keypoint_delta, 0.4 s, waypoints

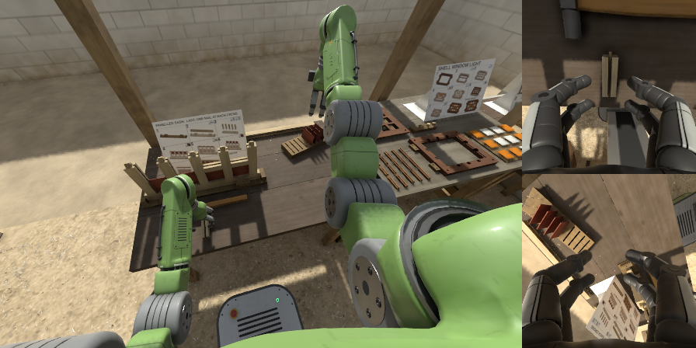R 212 410 623, 1 100 0, -24 1 -97, 43, tips 19 -29 147, 18 29 147, -18 29 147, -18 -29 147. L -242 712 291, 1 100 0, 97 0 25, 45, tips 18 30 147, 18 -31 147, -18 -31 147, -18 31 147. Base. Head -14 53. Camera 1537, 0 80 60, 100 0 0

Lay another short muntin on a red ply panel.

R500500500499500496501500504t500500500i500500500m500500500r500500500 L502561502503501502494500500t500500500i500500500m500500501r500500501 B500500500
